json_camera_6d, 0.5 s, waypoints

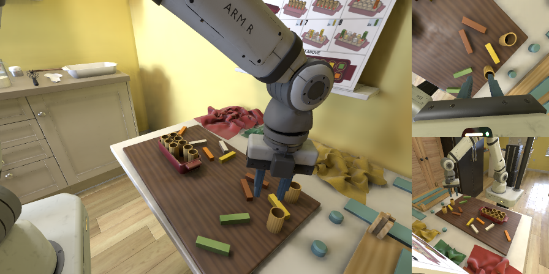R 130 112 391, -2 86 51, 98 11 -14, 35. Camera 404, 1 -86 -51
{"arm": {"position": [0.130, 0.112, 0.391], "rotation": [0.177, -0.502, 0.846, 0.984, 0.105, -0.144], "gripper": 0.035}}

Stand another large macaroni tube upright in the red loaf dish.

{"arm": {"position": [0.152, 0.132, 0.379], "rotation": [0.177, -0.498, 0.849, 0.984, 0.100, -0.146], "gripper": 0.035}}
